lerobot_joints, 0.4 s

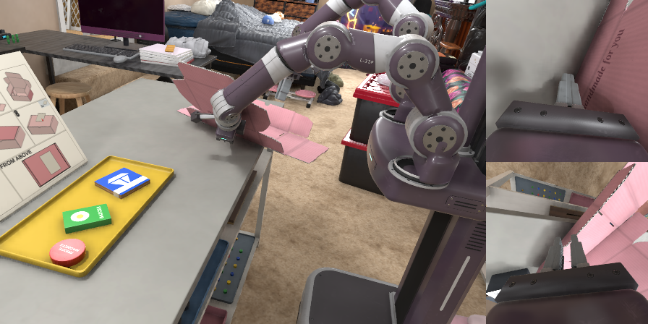R joints 21 15 27 93 30 47 -69, 461 -254 898, 16 33 -93, -47 85 22, 18. L joints 0 34 41 61 -118 -54 -40, 556 28 838, 13 -71 -69, 0 -69 72, 0. Torso joints 602. Base. Camera 287 980 1283, 20 -86 -47, -96 -27 10
{"right_j1.pos": 20.9, "right_j2.pos": 15.1, "right_j3.pos": 26.7, "right_j4.pos": 93.2, "right_j5.pos": 30.2, "right_j6.pos": 47.1, "right_j7.pos": -69.0, "right_grip.pos": 19, "left_j1.pos": -0.2, "left_j2.pos": 34.4, "left_j3.pos": 40.7, "left_j4.pos": 60.8, "left_j5.pos": -118.1, "left_j6.pos": -54.2, "left_j7.pos": -39.7, "left_grip.pos": 0, "t1.pos": 601.7, "forward.pos": 0.0, "left.pos": 0.0, "turn_left.pos": 0.0}

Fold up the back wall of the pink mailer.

{"right_j1.pos": 20.9, "right_j2.pos": 13.3, "right_j3.pos": 27.4, "right_j4.pos": 96.6, "right_j5.pos": 34.8, "right_j6.pos": 43.7, "right_j7.pos": -56.4, "right_grip.pos": 26, "left_j1.pos": -0.2, "left_j2.pos": 34.4, "left_j3.pos": 40.8, "left_j4.pos": 60.8, "left_j5.pos": -118.1, "left_j6.pos": -54.1, "left_j7.pos": -39.7, "left_grip.pos": 0, "t1.pos": 601.7, "forward.pos": 0.0, "left.pos": 0.0, "turn_left.pos": 0.0}
